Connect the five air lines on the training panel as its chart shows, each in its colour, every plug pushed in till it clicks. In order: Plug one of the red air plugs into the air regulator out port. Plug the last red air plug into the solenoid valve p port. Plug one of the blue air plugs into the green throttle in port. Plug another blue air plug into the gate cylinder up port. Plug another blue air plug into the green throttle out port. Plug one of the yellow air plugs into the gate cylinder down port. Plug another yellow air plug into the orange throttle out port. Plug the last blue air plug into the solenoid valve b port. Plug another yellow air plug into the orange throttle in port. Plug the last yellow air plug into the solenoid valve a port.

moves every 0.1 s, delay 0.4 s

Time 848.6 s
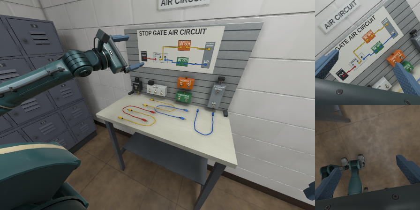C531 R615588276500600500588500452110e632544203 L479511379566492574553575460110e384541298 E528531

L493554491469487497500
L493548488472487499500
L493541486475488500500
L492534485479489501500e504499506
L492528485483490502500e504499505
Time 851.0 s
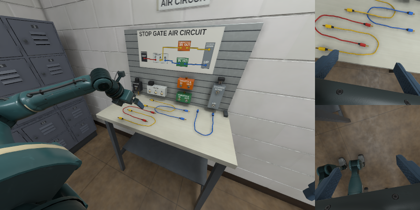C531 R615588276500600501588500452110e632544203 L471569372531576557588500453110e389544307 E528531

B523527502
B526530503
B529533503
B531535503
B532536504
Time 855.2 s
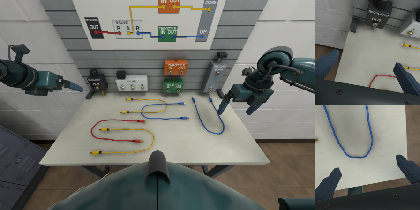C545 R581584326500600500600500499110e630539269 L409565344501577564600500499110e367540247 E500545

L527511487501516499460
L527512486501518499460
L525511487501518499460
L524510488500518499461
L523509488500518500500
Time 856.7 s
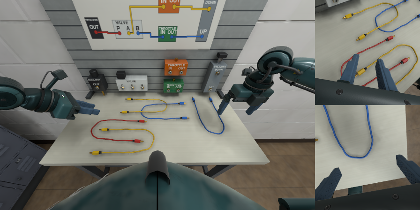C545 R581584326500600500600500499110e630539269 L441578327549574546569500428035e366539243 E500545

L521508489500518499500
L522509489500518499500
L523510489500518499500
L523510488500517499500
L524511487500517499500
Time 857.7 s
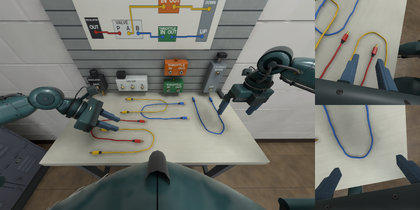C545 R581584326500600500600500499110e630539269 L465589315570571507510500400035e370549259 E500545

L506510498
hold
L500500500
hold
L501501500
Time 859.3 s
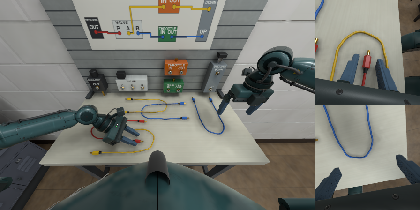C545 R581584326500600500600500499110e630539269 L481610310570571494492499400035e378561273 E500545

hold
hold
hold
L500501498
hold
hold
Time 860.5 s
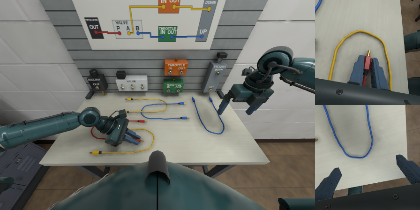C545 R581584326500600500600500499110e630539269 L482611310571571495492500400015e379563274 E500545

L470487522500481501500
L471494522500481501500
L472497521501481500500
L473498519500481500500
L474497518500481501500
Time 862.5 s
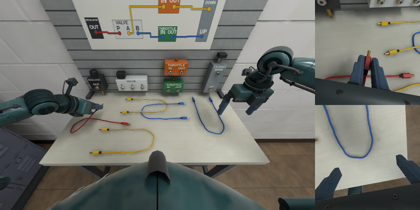C545 R581584326500600500600500499110e630539269 L430592347524572565594500465015e368547254 E500545

L485505534500489500500
L492506529500494501500
L498505522
L500503513
hold
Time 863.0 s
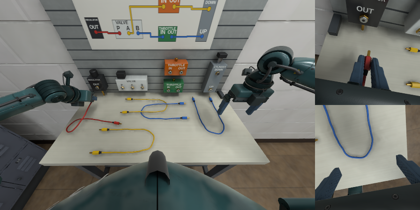C545 R581584326500600500600500499110e630539269 L417593363503572569600499496015e371549262 E500545

hold
hold
L497496503500499500500
L494493507
L493492509
L494494509
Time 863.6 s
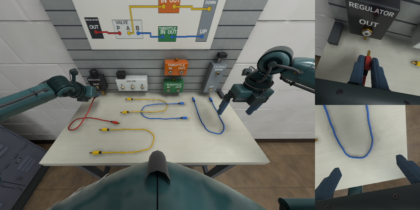C545 R581584326500600500600500499110e630539269 L416594371501572569600500499015e374553270 E500545

L497496509
L500499508
L500500507
L499500507
L500500508
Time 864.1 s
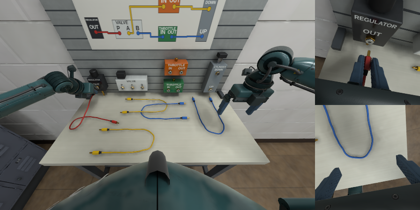C545 R581584326500600500600500499110e630539269 L413591375500572569600500500015e375552271 E500545

L501500508
L500500509
L501499510
L500499512
L501500511501500499500
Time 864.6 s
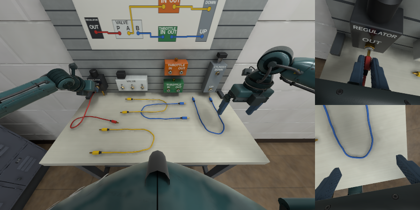C545 R581584326500600500600500499110e630539269 L413591379500572569600500500015e376553275 E500545

L500500511
hold
hold
hold
L501500503501500500500
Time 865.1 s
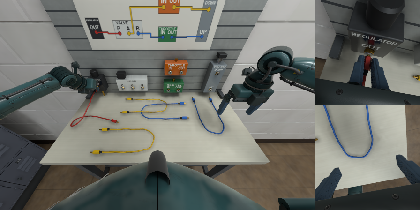C545 R581584326500600501600500499110e630539270 L413591382500573568600500500015e378554278 E500545

L500500500500500500519
hold
L500500499
hold
L500499498
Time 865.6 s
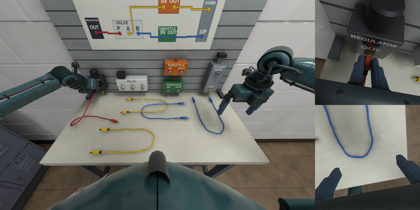C545 R581584326500600500600500499110e630539269 L413591383500573568600500500015e378554278 E500545

L501492491
L502484482500501500500
L503483477500508499500
L506488477499515499500
L508494479499518500500
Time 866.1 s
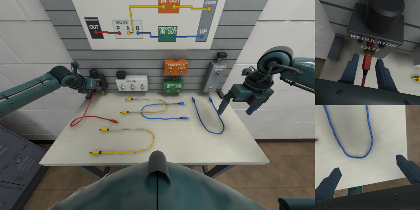C545 R581584326500600500600500499110e630539269 L413591382500573568600500500034e378553277 E500545

L509497481499519500500
L509500482499519499500
L509501484499519499500
L510502485499519500500
L510503487499520500500
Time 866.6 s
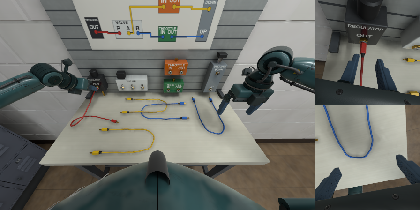C545 R581584326500600500600500499110e630539269 L416585371512573567598500483034e373549268 E500545

L510505487499520500500
L509505488499519500500
L509505488499519500500
L510505488500519500500e501500503
L510505488500519500500e501500503
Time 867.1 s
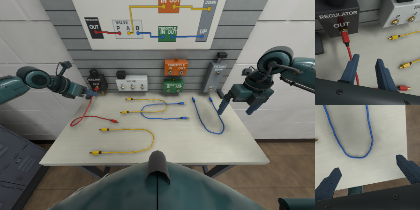C545 R581584326500600500600500499110e630539269 L420585363534574558586499449034e370548262 E500545

L509504488499519500500e502501506
L509505488499520500500
L509505488500520500500
L510505488500519500500
L510505487499519500500
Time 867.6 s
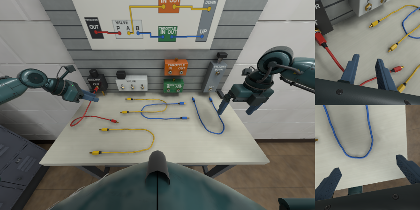C545 R581584326500600500600500499110e630539269 L425588356551575542564500423034e370548262 E500545

L511505487499519500500
L510506487500519501500
L511508486500519501500
L511509486500518500500
L512510487500517500500
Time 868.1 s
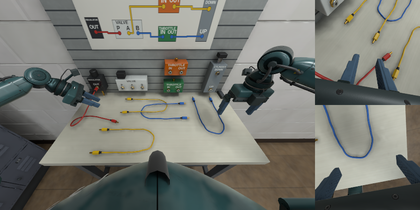C545 R581584326500600500600500499110e630539269 L430590350562575521532500405034e372551266 E500545

L512510488500514500500
L511513491499510500500
L509514494499506500500
L505510497
hold
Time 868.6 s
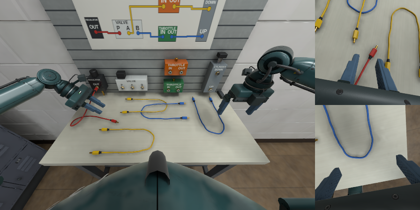C545 R581584326500600500600500499110e630539269 L436595342565576499499500400034e375554271 E500545

L500500500
hold
L501501500501501500500
L505508499501503500500
L510516498500506500500
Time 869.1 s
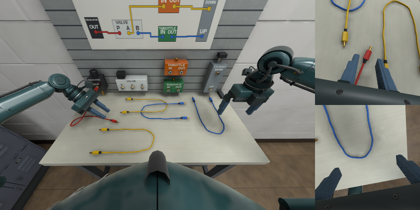C545 R581584326500600500600500499110e630539269 L440600339564576492488499401034e376556274 E500545

L512521498499507500500e508506511
L513521497500506500500
L511517498
L507514498500501500500
L503507499
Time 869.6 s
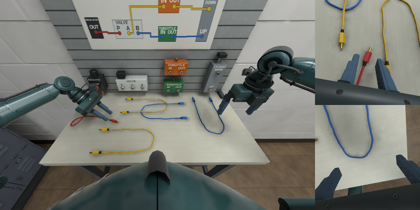C545 R581584326500600500600500499110e630539269 L443605339564576488482500402034e378558275 E500545

L501503500
hold
L500500500500500501467
hold
hold
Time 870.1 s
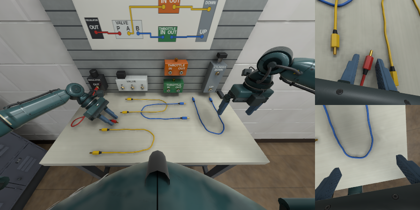C545 R581584326500600500600500499110e630539269 L447612338563576486478500402034e380561278 E500545

hold
hold
hold
hold
hold
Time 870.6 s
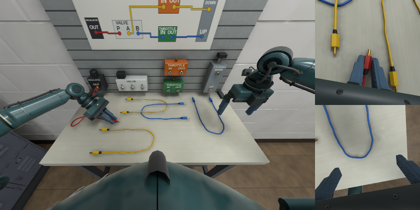C545 R581584326500600500600500499110e630539269 L447612338563577486478500402015e380561278 E500545

L500489501500499500500
L501479501500497500500
L501478503500491500500
L502482505500485500500
L501486506500482500500
L502488507500481500500
L502490508500481500500
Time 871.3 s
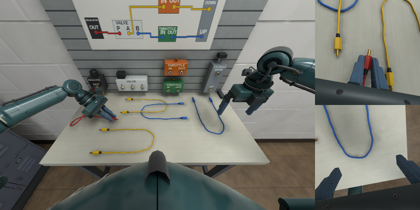C545 R581584326500600500600500499110e630539269 L447606338563577488482500402014e379559277 E500545

L502491508501481500500
L503492508501481500500
L503494509500481500500
L502495510500481500500
L502496510500481501500
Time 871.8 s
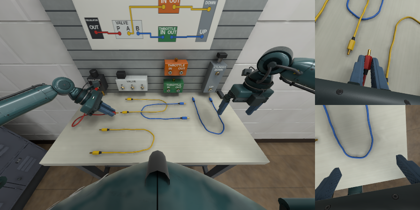C545 R581584326500600500600500499110e630539269 L448599342564577509515499401014e375556272 E500545

L502496509500481501500
L503497509500481500500e500495502
L502497509501481500500
L502497510501481501500
L502498510500480501500
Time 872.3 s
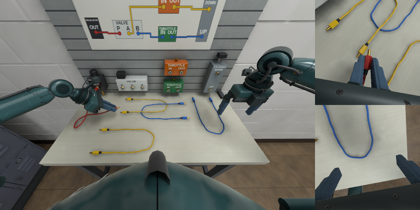C545 R581584326500600500600500499110e630539269 L450596347556577531549500413014e374554269 E500545

L502498510500480500500
L502498510500481500500
L502498510500481500500
L502498511500480500500
L502498511501480500500
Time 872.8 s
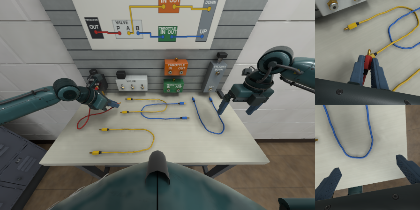C545 R581584326500600500600500499110e630539269 L451594352542577549576500435014e374552271 E500545

L502499512501481500500
L502499512500481501500
L502499513500481501500
L502499514500482500500
L502501516500484500500e517503520
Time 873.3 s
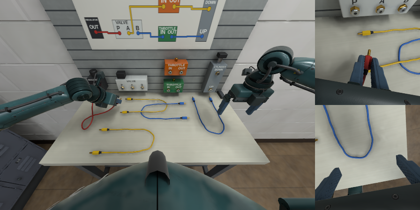C545 R581584326500600500600500499110e630539269 L452593358523576561594500465014e379555278 E500545

L501502518500488500500
L501504520500493500500
L500504520
L500502512
L500500504
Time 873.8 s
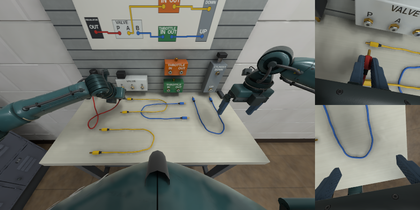C545 R581584326500600500600500499110e630539269 L453594365502577564600500497014e387559288 E500545

hold
hold
hold
hold
hold
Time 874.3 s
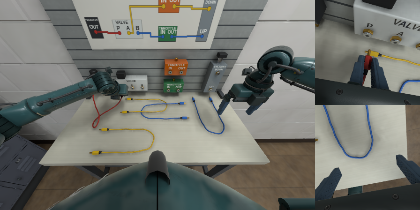C545 R581584326500600500600500499110e630539269 L453595372500577564600499501014e392560293 E500545

L497498503
L494496506499500501500
L493495508
L495497508499500500500
L497498507
L499499507
L500500507
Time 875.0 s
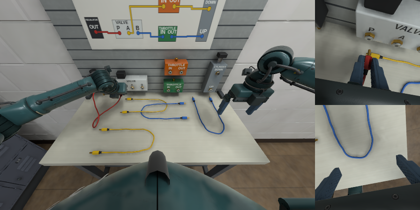C545 R581584326500600500600500499110e630539269 L452593374499577564600500501014e392559293 E500545

L500500508
L500500508
L500500508
L500500510
L500500511
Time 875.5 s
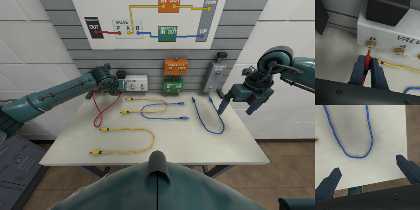C545 R581584326500600500600500499110e630539269 L451593378500577563600500501014e393559294 E500545

L500500511
L500500513
L500501512
L500500509502500500500
hold
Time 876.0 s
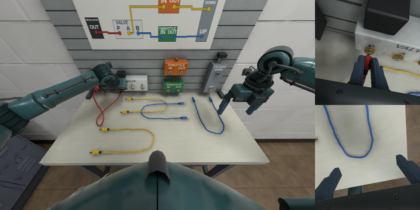C545 R581584326500600500600500499110e630539270 L451593381499578562600500501014e395559297 E500545

hold
R493502508502503500460 L500500504501500500500
R485504515504507500460 L500500501500500500520
R480505519506511499460 L501500500
R479504519508513499460 L501500498
R479504518509514499460 L500493490e493493496
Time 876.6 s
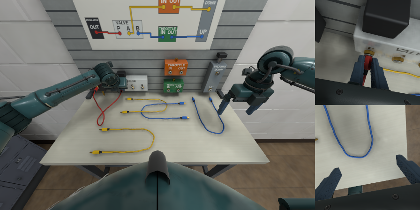C545 R581584326500600500600500499110e630539270 L451593383499579562600501500014e396558298 E500545

R480504518509515498460 L498485483e489491493
R482503517509515497461 L493477475
R483503516509515497500 L486475469
R483503515509515497500 L477476466501500500500
R483503515509515496500 L470479466
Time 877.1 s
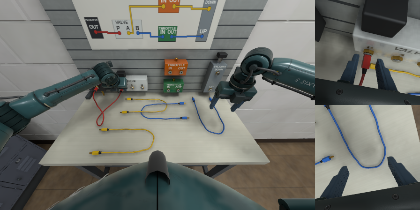C545 R571586335502599512598500479073e625540278 L451592380499579561600501500034e395557296 E500545

R484503515509515495500 L465482468
R484503515508515495500 L462484469500501500500
R485503514508515495500 L461485470
R485503514508515494500 L461485470501500499500
R484503515507514494500 L462485470
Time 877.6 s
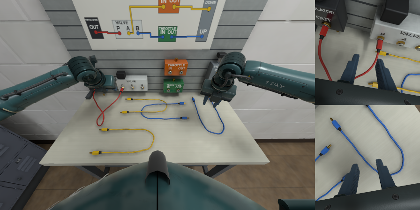C545 R561588344514596525588500452034e617541289 L442580365499578563600501500034e383552285 E500545

R484503515507514494500e469497522 L462486470
R484503515506515493500e466492522 L465486472
R484503516506515492500e463490520 L468487475
R483503517506515492500e459490519 L473490480
R483503517505515492500e456490517 L479492484501500500500
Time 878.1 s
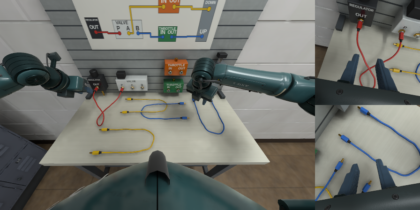C545 R553590351532589532571500430034e604542301 L421572348500577564600500500034e369545260 E500545

R481504518505515492500e452487514 L489496491
R481505518504514492500e447489512 L496499497
R482507519504512493500e450496508
R484509519503510494500e455505504
R491513514502507496500
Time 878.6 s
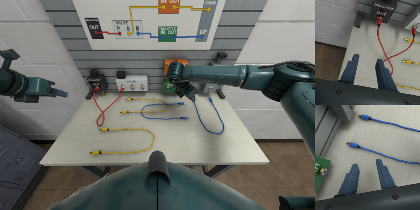C545 R544592360553580529548499413034e583538312 L405566336500576564600500500034e366537237 E500545

R498515509501504498500
R501511505
hold
hold
hold
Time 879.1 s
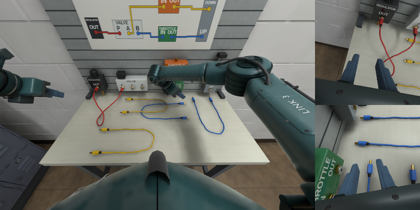C545 R535596369567571520528500404034e558537316 L404566335500576565600500500034e367536236 E500545

R501505499500499500500
R502510499500498500500
R502513499500497500500
R501512499500496500500
R502512499500496500500
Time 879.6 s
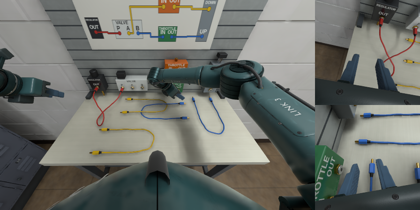C545 R536599370568571519527500404034e556539316 L404565335500576565600500500034e366536236 E500545

R502512499500496500500
R502512500500497500500
R502512501500498500500
R504512501
R505511501500499500500
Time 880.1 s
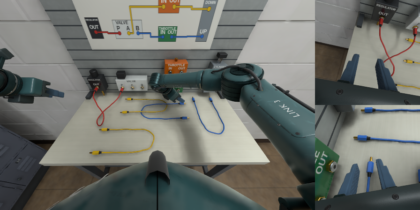C545 R536605370567571523533500405034e558542316 L404565335500576565600500500034e366536236 E500545

R505510501
R504509501
R502505501
R501503501
hold
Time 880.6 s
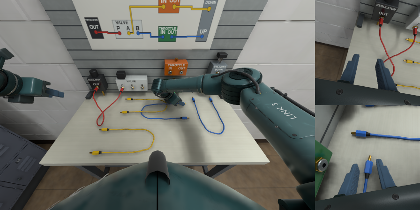C545 R538611370566571525536500407034e560545316 L404565335500576565600500500034e366536236 E500545

R501503501500500500466
hold
hold
hold
hold
hold
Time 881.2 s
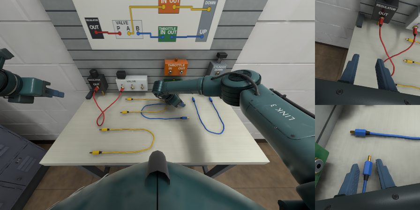C545 R539613370566571526536500407034e560546316 L404565335500576565600500500034e366536236 E500545

hold
hold
R501493498
R500483495499497500500
R498479495500491500500
R496483495500486500500
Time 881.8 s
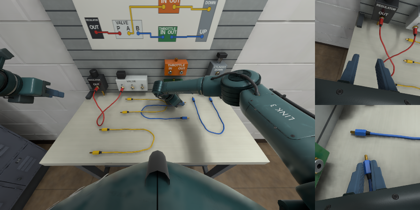C545 R539613370566570526536500407014e560546316 L404565335500576565600500500034e366536236 E500545

R495488496500483500500
R494490497500482499500 L500500500
R493492498500481499500
R492494498500481500500
R492495498500482500500
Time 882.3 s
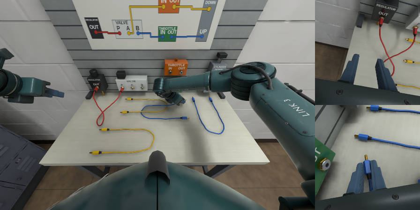C545 R538606368562570534547501412014e566539316 L404565335500576565600500500034e366536236 E500545

R491496498500482500500
R490497499500482500500
R490499499500482500500
R490500499500481499500
R490500499500481500500
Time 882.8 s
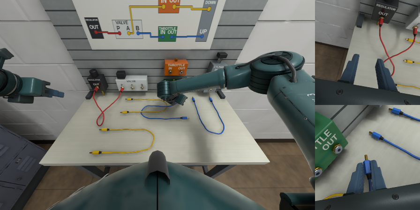C545 R534602367548570554575501433014e573533314 L404565335500576565600500500034e366536236 E500545

R490501499500481500500
R489501499500482500500
R488501500500482500500
R487501500500482500500
R485502501500485500500
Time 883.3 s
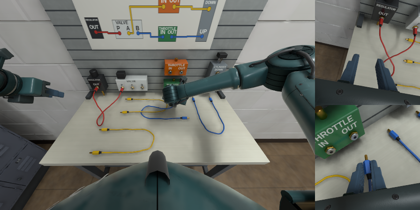C545 R529601367527569567593500463014e580530312 L404565335500576565600500500034e366536235 E500545

R483503503500488501500
R484504507
R488504511501498500500
R493503508
R498501503
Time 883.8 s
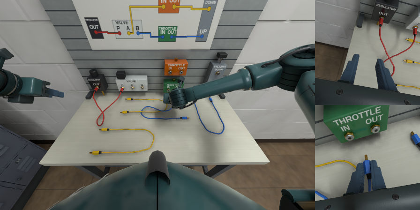C545 R522601367505569573600500494014e585529310 L404565335500576565600500500034e366536236 E500545

hold
hold
hold
hold
hold
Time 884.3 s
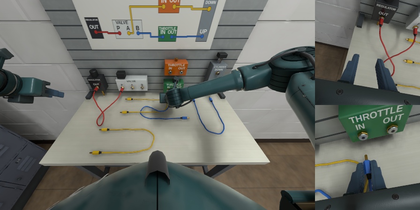C545 R517603370500568573600500500014e582530312 L404565335500576565600500500034e366536235 E500545

R500495505500499500500
R501490510
R501489512500499500500
R501492511
R501495509
R500498508
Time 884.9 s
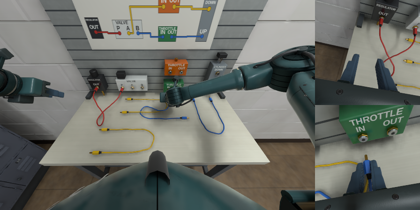C545 R517602372500568573600500501014e582530312 L404565335500576565600500500034e366536236 E500545

R499500507
R500500507
R500500508
R500500509
R500500510
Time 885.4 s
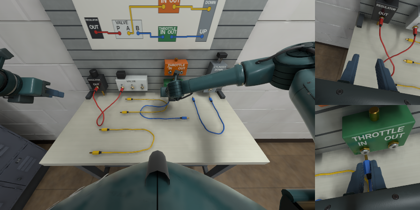C545 R518598377499568573600500501014e582528311 L404565335500576565600500500034e366536236 E500545

R500500512
R500500513
R500500515
hold
R501500511
